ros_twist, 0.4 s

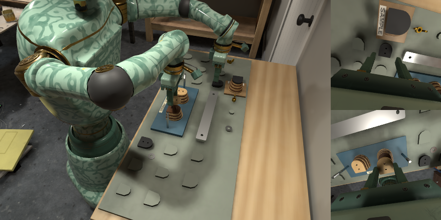R 435 -50 112, 0 0 -100, -1 -100 0, 41. L 562 197 69, 0 0 -100, -1 -100 0, 55. Base. Camera 613 -673 686, -22 68 -70, 95 31 0

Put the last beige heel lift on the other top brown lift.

right_twist: {linear: {x: -0.003, y: 0.004, z: -0.041}, angular: {x: 0.00, y: 0.00, z: 0.00}}
right_gripper: {position: 0.031}
left_twist: {linear: {x: 0.000, y: 0.000, z: 0.000}, angular: {x: 0.00, y: 0.00, z: 0.00}}
left_gripper: {position: 0.055}
cmd_vel: {linear: {x: 0.000, y: 0.000}, angular: {z: 0.000}}
